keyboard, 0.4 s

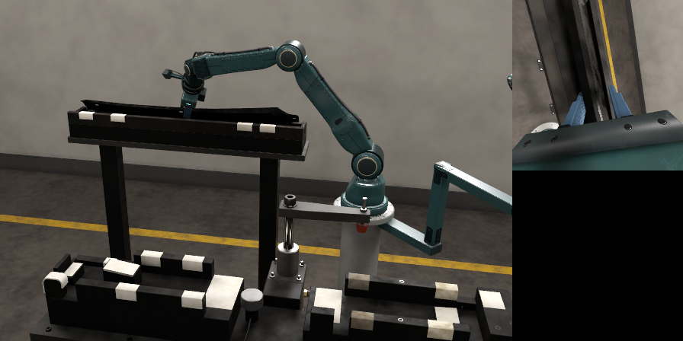R -214 568 1823, -18 78 60, 13 -59 80, 40. Camera 622, 0 40 92, 100 -1 0

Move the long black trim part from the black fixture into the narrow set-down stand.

> r8 s6 k12 j2 x1
